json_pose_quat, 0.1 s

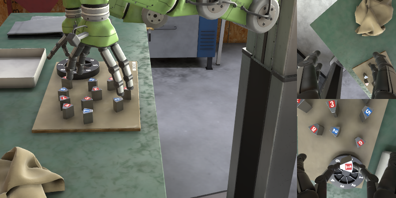R 525 -307 114, -1 11 -99, 100 -6 -1, 126, tips 18 -98 131, 18 104 128, -18 22 148, -18 -23 148. L 565 300 301, 0 0 -100, 64 -77 0, 126, tips 18 74 147, 18 -74 147, -18 -74 147, -18 74 147. Base. Camera 737 1212 739, -27 -84 -47, -95 30 1
{"right": {"position": [0.525, -0.307, 0.114], "rotation": [0.043, -0.727, -0.684, -0.036], "gripper": 0.126, "thumb": [0.018, -0.098, 0.131], "index": [0.018, 0.104, 0.128], "middle": [-0.018, 0.022, 0.148], "ring": [-0.018, -0.023, 0.148]}, "left": {"position": [0.565, 0.300, 0.301], "rotation": [0.000, 0.941, 0.337, 0.000], "gripper": 0.126, "thumb": [0.018, 0.074, 0.147], "index": [0.018, -0.074, 0.147], "middle": [-0.018, -0.074, 0.147], "ring": [-0.018, 0.074, 0.147]}, "base": [0.000, 0.000, 0.000]}

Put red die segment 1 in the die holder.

{"right": {"position": [0.542, -0.367, 0.115], "rotation": [0.034, -0.790, -0.611, -0.041], "index": [0.018, 0.104, 0.129], "middle": [-0.018, 0.005, 0.142], "ring": [-0.018, -0.005, 0.142]}, "left": {"rotation": [0.000, 0.941, 0.337, -0.001]}}
